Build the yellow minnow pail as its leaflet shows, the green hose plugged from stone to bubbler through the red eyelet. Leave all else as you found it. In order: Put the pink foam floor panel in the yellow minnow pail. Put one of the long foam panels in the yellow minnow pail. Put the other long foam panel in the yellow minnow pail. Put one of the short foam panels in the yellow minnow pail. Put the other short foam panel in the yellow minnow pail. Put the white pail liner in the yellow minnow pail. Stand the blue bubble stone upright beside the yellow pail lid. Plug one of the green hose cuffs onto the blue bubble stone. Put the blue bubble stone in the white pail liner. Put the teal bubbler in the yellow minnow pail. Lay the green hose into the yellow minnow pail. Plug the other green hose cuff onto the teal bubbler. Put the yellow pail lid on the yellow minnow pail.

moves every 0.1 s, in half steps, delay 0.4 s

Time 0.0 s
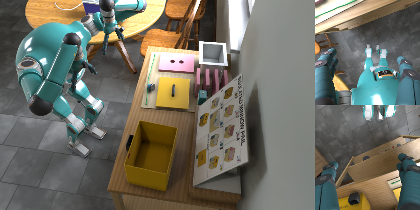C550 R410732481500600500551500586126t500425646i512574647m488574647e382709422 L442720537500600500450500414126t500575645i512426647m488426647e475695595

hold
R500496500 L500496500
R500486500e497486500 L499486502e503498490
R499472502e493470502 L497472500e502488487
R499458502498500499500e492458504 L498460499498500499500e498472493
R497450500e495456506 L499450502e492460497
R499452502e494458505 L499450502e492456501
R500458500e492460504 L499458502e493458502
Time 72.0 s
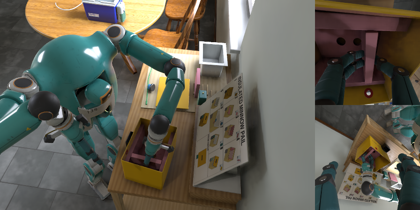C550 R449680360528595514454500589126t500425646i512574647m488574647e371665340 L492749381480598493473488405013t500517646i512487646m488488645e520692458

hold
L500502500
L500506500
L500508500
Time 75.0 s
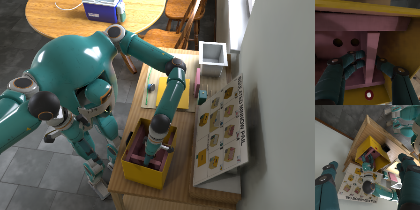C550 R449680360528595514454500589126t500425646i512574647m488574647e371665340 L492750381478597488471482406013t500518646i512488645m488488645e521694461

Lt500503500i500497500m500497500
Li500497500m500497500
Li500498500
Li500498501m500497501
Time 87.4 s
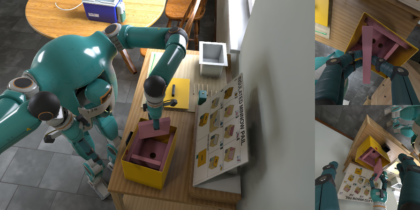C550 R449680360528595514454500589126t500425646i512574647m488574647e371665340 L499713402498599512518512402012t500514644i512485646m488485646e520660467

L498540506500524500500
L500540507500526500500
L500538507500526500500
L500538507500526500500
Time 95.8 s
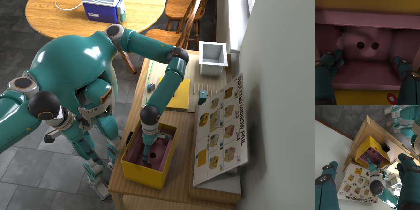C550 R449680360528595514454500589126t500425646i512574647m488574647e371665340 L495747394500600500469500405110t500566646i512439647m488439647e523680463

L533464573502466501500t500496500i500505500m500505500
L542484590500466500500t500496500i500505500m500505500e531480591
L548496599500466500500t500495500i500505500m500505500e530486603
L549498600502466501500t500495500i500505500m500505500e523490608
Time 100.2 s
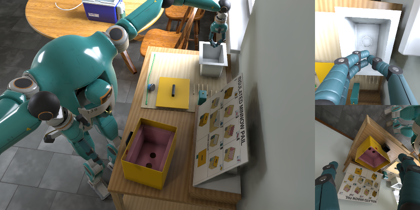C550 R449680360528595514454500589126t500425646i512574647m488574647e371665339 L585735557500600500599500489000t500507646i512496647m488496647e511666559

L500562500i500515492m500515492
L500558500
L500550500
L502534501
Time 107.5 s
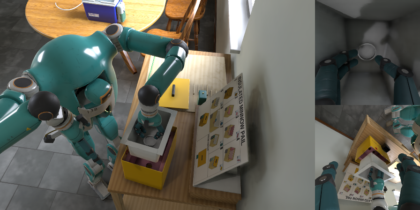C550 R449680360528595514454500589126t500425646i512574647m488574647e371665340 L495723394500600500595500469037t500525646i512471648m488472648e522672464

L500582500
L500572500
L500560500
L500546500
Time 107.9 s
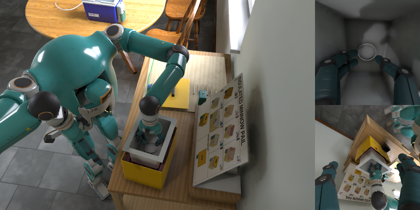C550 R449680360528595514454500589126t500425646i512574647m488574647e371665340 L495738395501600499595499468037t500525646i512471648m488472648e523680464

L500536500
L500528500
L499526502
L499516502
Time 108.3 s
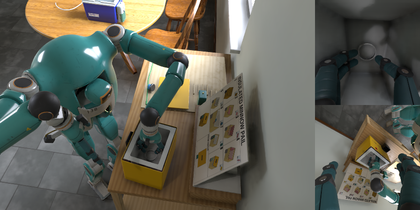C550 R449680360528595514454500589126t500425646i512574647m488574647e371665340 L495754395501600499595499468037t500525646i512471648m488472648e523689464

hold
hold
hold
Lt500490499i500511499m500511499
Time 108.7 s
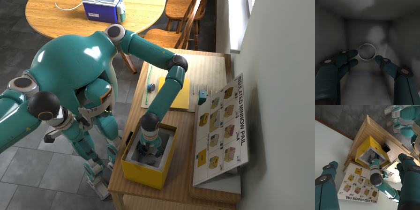C550 R449680360528595514454500589126t500425646i512574647m488574647e371665340 L495761395501600499595499468037t500525646i512471648m488472648e523693464

Lt500487499i500514499m500514499
Li500514499m500514499
L501502498t500495500i500512500
Lt500497500i500506500m500506500
Lt500497499i500503499m500503499
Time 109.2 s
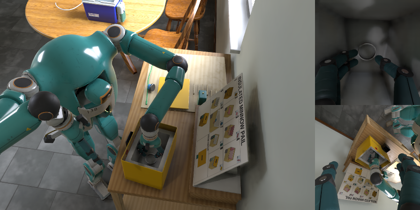C550 R449680360528595514454500589126t500425646i512574647m488574647e371665340 L495761395501600499595499468036t500525646i512472648m488472648e523693464

Lt500487495i500508496m500509497
L500488500t500497499i500504499m500503499
L500468500t500494498i500507498m500506498
L500444500t500507503i500497502m500498502
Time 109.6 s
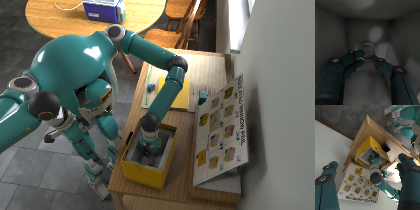C550 R449680360528595514454500589126t500425646i512574647m488574647e371665340 L495762395501600499595499468010t500514645i512487647m488486647e523693464

L500426500
L502414501
L500410500
L500410497m500499500
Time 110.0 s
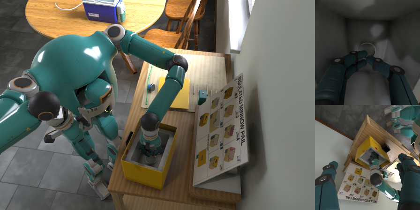C550 R449680360528595514454500589126t500425646i512574647m488574647e371665340 L495759395501600499595499468000t500507643i512492645m488491645e523692464

L499410494
L497408490
L492408484
L490420480
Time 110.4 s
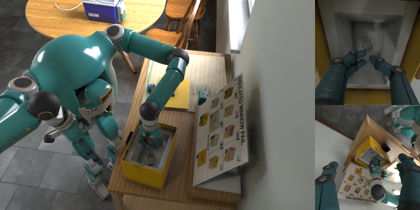C550 R449680360528595514454500589126t500425646i512574647m488574647e371665340 L495741395501600499595499468006t500512645i512489646m488490647e524682464

L490442480
L492466487
L496486495
hold
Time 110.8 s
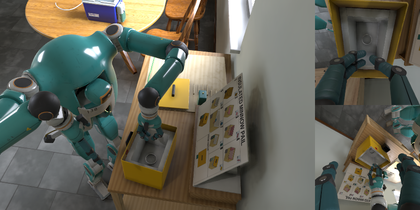C550 R449680360528595514454500589126t500425646i512574647m488574647e371665340 L495721393501600499595499468006t500512646i512489647m488489647e521672462

hold
B500500501
L501500498 B496497507
B488493519
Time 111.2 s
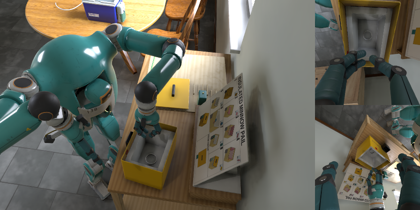C550 R449680360528595514454500589126t500425646i512574647m488574647e371665340 L493713390501600499595499468006t500512646i512489647m488489647e518667459

B479488534
B471482547
B465478557
B461474566
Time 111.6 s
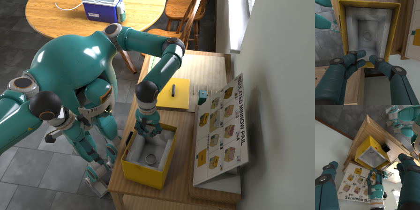C550 R450681360527595515453500588126t500425646i512574647m488574647e371665339 L494713391500600499595499470006t500512646i512489647m488489647e517667460

B458472572
B456471574
B456471574
B458472571
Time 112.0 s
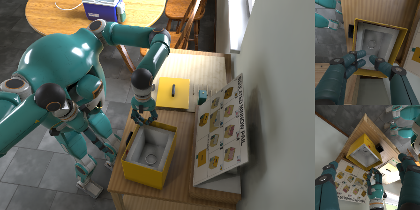C550 R450680370525595519440500580126t500425646i512574647m488574647e375665338 L488713407501600499599499484006t500512646i512489647m488489647e504667477

B462475565
B467478557
B473483545
B481488533
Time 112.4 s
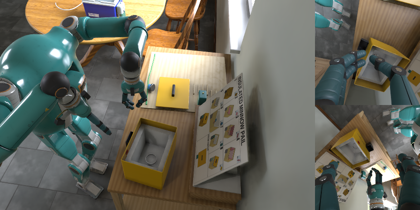C550 R447680384520595524424500565126t500425646i512574647m488574647e381665336 L476713428501600499600499506006t500512646i512489647m488489647e477667500

B489493519
hold
L504502501
hold
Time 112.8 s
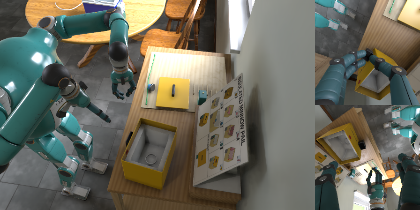C550 R443680393516595527415500552126t500425646i512574647m488574647e387665335 L465713441501600499598499522006t500512646i512489647m488489647e453667513

hold
hold
hold
hold
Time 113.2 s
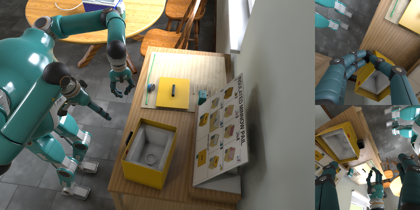C550 R444681394516595527414500550126t500425646i512574647m488574647e388665335 L465713443501600500597499524006t500512646i512489647m488489647e448667515

hold
L513506512497496498500t500507500i500493500m500493500
L527514528494494495500t500515500i500485500m500485500
L543522545489490492500t500522500i500478500m500479500
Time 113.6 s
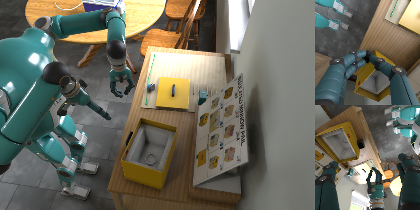C550 R443680394516595527414500550126t500425646i512574647m488574647e388665335 L464713443501600500597499524006t500512646i512489647m488489647e448667515

L556528555486486489500t500519500i500480500m500480500
L564534564483484490500
L568538566483484490500
L568538569482482487500
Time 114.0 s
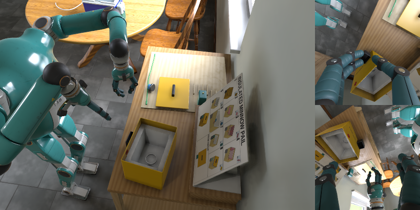C550 R443680394516595527414500550126t500425646i512574647m488574647e388665335 L468715447504600496596497527023t500521646i512481647m488481647e448668519

L566538568482482487500
L561538569482482487500
L552538567481482488500
L538538566482482487500
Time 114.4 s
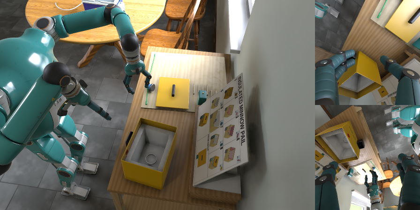C550 R443680394516595527414500550126t500425646i512574647m488574647e388665335 L482722460513598485592494539055t500537646i512465647m488465647e448674536

L526538562482482487500
L512538560482484487500
L502538557481484488500
L492538554481482488500
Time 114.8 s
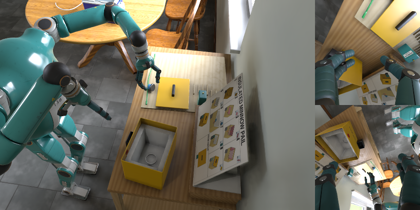C550 R443680394516595527414500550126t500425646i512574647m488574647e388665335 L495730475525594475585492552056t500537646i512464647m488464647e443681552

L485540554482482487500
L479542554482482487500
L476540555481482488500
L475538556481482488500
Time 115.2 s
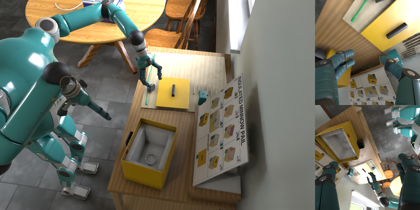C550 R443680394516595527414500550126t500425646i512574647m488574647e388665335 L497738487537587467576492564056t500537646i512464647m488464647e435686567

L475538556482482487500
L475540553482484487500
L477538550482484487500e446506534
L481532541484486491500
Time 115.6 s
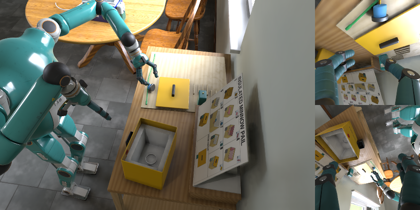C550 R443680394516595527414500550126t500425646i512574647m488574647e388665335 L493747499550578462566494575056t500537646i512464647m488464647e423690580

L485522526489490494500
L492514514495496496500
hold
hold
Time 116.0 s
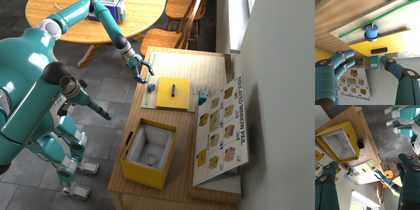C550 R443680394516595527414500550126t500425646i512574647m488574647e388665335 L488755510562567460556498583056t500537646i512464647m488464647e410691590

hold
L506516499
L511534496e504542495
L512546494
L510548493
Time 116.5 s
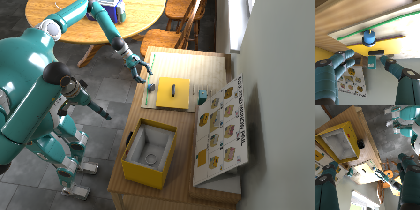C550 R443680394516595527414500550126t500425646i512574647m488574647e388665335 L486757513565564459554500584056t500537646i512464647m488464647e406693592

L509542494e500552493
L505534496e496544495
L503530500e496530495
L503520500e498516496
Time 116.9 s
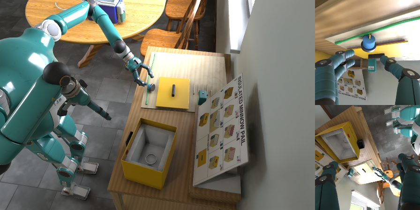C550 R443680394516595527414500550126t500425646i512574647m488574647e388665335 L488763512564565459554500584056t500537646i512464647m488464647e407699591

L497516500
L497508500
hold
hold
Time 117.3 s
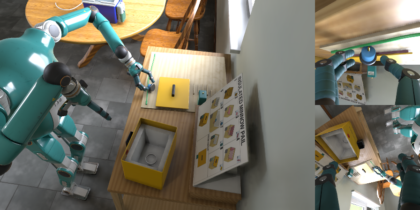C550 R443680394516595527414500550126t500425646i512574647m488574647e388665335 L490770511565564459554500584056t500537646i512464647m488464647e407708589

Lt500496500i500504500m500504500
Lt500488500i500512500m500512500
Lt500488500i500512500m500512500
Lt500487500i500512500m500512500
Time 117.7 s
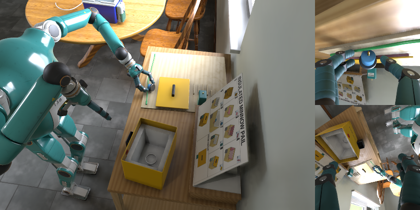C550 R443680394516595527414500550126t500425646i512574647m488574647e388665335 L489773511565564459554500584056t500537646i512464647m488464647e406709589

Lt500488500i500512500m500512500
Lt500496499i500503499m500503499
Lt500491497i500507498m500507498
Lt500486494i500511496m500512496
Lt500488496i500509498m500510497
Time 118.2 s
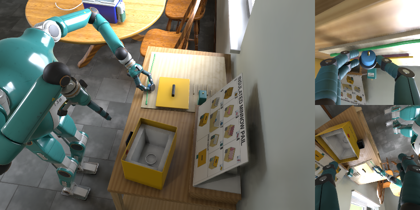C550 R443680394516595527414500550126t500425646i512574647m488574647e388665335 L489773511565564459554500584033t500525646i512475647m488475647e407709589

Lt500491497i500507498m500508498
Li500507498
hold
hold
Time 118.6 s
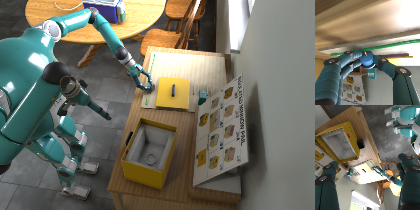C550 R443680394516595527414500550126t500425646i512574647m488574647e388665335 L489773511565564459554500584021t500519645i512481646m488480646e407709589

Lt500493498i500505498m500506498
Lt500502500i500497500m500498500
Lt500512500i500489500m500490500
Lt500515500i500486500m500487500
Lt500515500m500487500
Lt500508500m500493500
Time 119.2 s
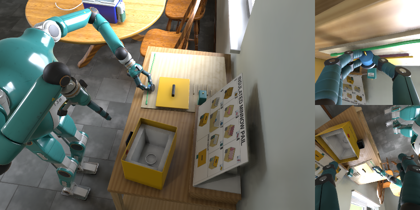C550 R443680394516595527414500550126t500425646i512574647m488574647e388665335 L489772511565564459554500584021t500519645i512481646m488480646e406709589

Lt500503500
hold
hold
hold
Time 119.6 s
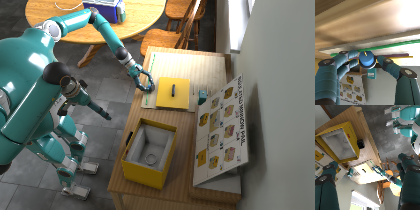C550 R443680394516595527414500550126t500425646i512574647m488574647e388665335 L489773511565565459554500584045t500532645i512470646m488469646e406709589

hold
L501500498500502503500
L501500498500504507500
L503500500500504507500
L503502500501504506500
L500502500501504506500
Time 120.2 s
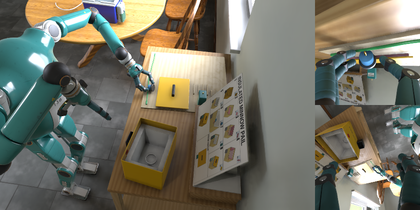C550 R443680394516595527414500550126t500425646i512574647m488574647e388665335 L489773511564565459554500584051t500535645i512467646m488467646e407709589

L500502500500502507500
L501500498500502507500
L501500498501504508500
L500500500502504507500
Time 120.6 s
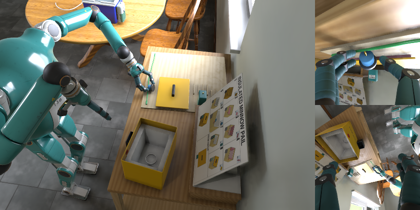C550 R443680394516595527414500550126t500425646i512574647m488574647e388665335 L490773511560568457556502583051t500535645i512467646m488467646e409706589

L500502500501504506500
L500502500500504507500
L501500498500504507500
L501500498501504506500
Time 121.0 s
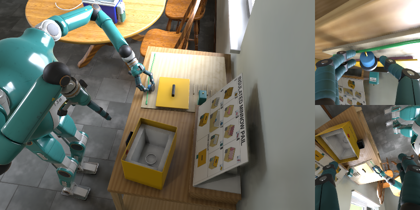C550 R443680394516595527414500550126t500425646i512574647m488574647e388665335 L490773511555571456558506581051t500535645i512467646m488467646e411703588

L501500498501504506500
L500500500500502507500
L500500500501502506500
hold
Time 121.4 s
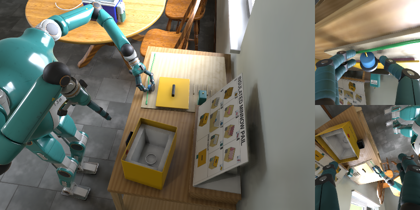C550 R443680394516595527414500550126t500425646i512574647m488574647e388665335 L490773511550573455560508580051t500535645i512467646m488467646e413701587

hold
hold
Lt500494501i500506500m500505501
hold
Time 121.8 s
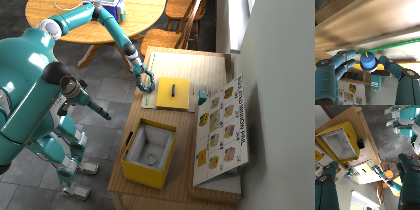C550 R443680394516595527414500550126t500425646i512574647m488574647e388665335 L490773511547575454561510579051t500535645i512467646m488467646e414699586

Lt500493501m500505501
Lt500492500i500505500m500506500
Lt500492500m500507500
Lt500492500m500507500
Lt500493499m500507499
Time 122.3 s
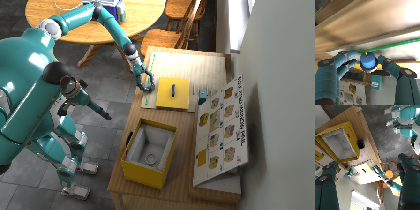C550 R443680394516595527414500550126t500425646i512574647m488574647e388665335 L490773510547576454561510579042t500530646i512471646m488470647e415699586

Lt500496499m500506499
Lt500495499m500508498
Lt500494499
Lt500493499m500509498
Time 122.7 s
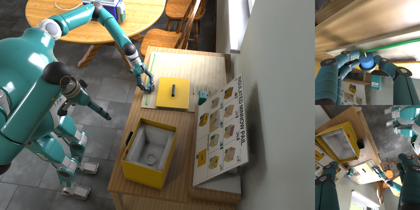C550 R443680394516595527414500550126t500425646i512574647m488574647e388665335 L490773510547576454561510579029t500522646i512475646m488477647e415699586

Lt500492498m500509497
L500498500t500491497m500514496
L500486500e503484500
L500470500t500491496
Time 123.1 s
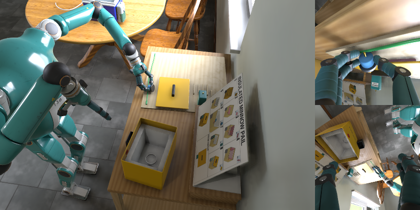C550 R443680394516595527414500550126t500425646i512574647m488574647e388665335 L490773510547576454561510579027t500520646i512475646m488478647e415699586

L502466501504502501500m500515495
L504474505512506504500t500490495
L508482509520512507500
L508490513526518509500
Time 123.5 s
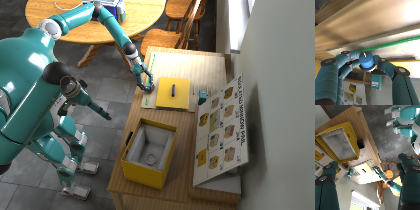C550 R443680394516595527414500550126t500425646i512574647m488574647e388665335 L490771511547576454561510579026t500519646i512475646m488478647e415698586

L508492513530520510500
L509492514533520510500
L510490513533518510500
L509492512531518509500
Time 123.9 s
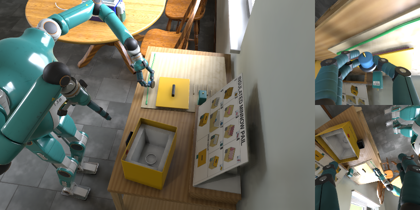C550 R443680394516595527414500550126t500425646i512574647m488574647e388665335 L491767512541582460566504575025t500519645i512475646m488478647e416693585

L509492514531520509500
L509492514533520510500
L510492513533518510500
L509492514533518510500
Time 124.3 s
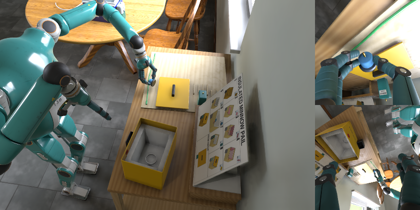C550 R443680394516595527414500550126t500425646i512574647m488574647e388665335 L492765515530592475576493565025t500519645i512475646m488478647e422691581

L509492514531520509500
L509492512531520509500
L509494512533518510500
L509494514533518510500
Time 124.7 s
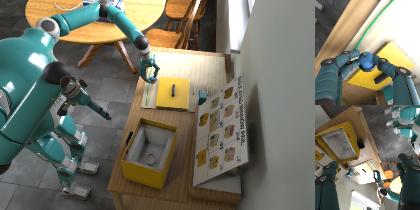C550 R443680394516595527414500550126t500425646i512574647m488574647e388665335 L494764519520598494585485550025t500519645i512475646m488478647e429690574

L508494513531518509500
L508496513528518509500
L507498510525514507500
L508502509521512506500
